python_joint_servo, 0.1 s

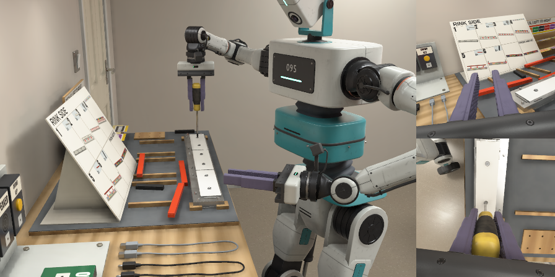R joints 97 100 -76 132 -76 106 -29, 266 -406 154, 0 0 -100, 89 -46 0, 29. L joints -2 82 -33 119 -135 -27 17, 466 213 130, 69 -72 0, -72 -69 0, 24. Torso joints 398. Base. Camera 972 1128 531, -42 -86 -28, -90 44 -1
right.servo_j([1.692, 1.737, -1.322, 2.296, -1.332, 1.858, -0.501])
right.gripper.move(0.029)
left.servo_j([-0.035, 1.439, -0.584, 2.085, -2.353, -0.469, 0.292])
left.gripper.move(0.024)
torso.move(0.398)
base.move(0.000, 0.000, 0.000)

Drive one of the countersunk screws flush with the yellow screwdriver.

right.servo_j([1.732, 1.741, -1.362, 2.305, -1.336, 1.862, -0.950])
right.gripper.move(0.019)
left.servo_j([-0.034, 1.434, -0.587, 2.081, -2.359, -0.471, 0.293])
torso.move(0.400)
